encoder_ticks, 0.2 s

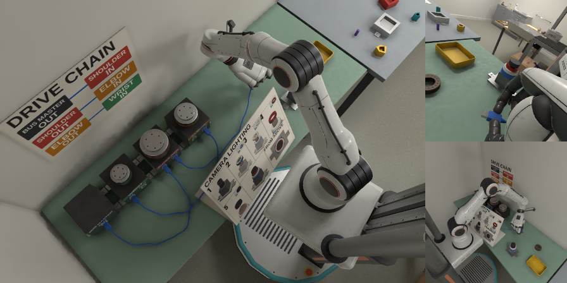R joints 17 43 90 -58 97 138, 503 -278 61, -2 -22 -97, -98 -21 7, 3, tips 25 49 154, 27 81 156, 9 64 89, -14 61 80, -31 59 73. Torso joints 587. Base. Camera 233 398 1245, 20 -27 -94, -82 -57 -1
2239,2542,3072,1392,3154,3623,3,25,49,154,27,81,156,9,64,89,-14,61,80,-31,59,73,587,0,0,2048

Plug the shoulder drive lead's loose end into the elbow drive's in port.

2212,2477,3109,1383,3177,3567,0,27,64,148,28,67,149,9,64,89,-14,61,79,-31,59,73,587,0,0,2048
